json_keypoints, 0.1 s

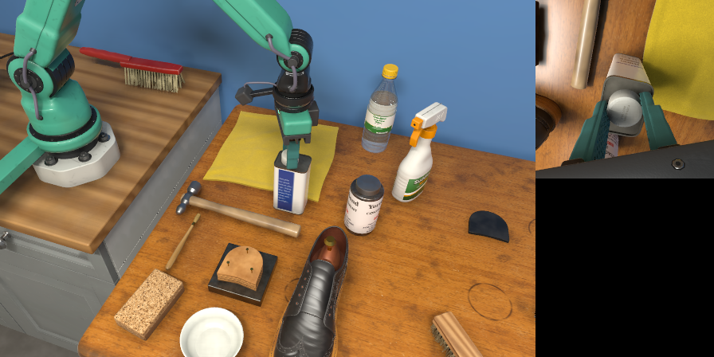R 445 80 938, 0 0 -100, -44 90 0, 32. Camera 604 -533 1498, -23 67 -70, 95 32 0
{"arm": {"points": [444.7, 79.6, 1058.1, 456.4, 56.1, 938.1, 433.1, 103.1, 938.1]}}

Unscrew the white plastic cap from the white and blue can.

{"arm": {"points": [444.0, 79.3, 1048.3, 448.9, 70.6, 928.3, 439.1, 88.0, 928.3]}}
